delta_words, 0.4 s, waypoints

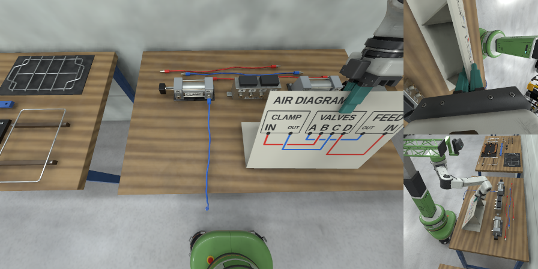R 378 333 207, 0 87 -50, 0 -50 -87, 7. Base. Head 0 69. Camera 1431, 0 93 36, 100 0 0

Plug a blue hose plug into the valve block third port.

R right 7 up 1 near 34 tipnear 1 close 7 B500500500
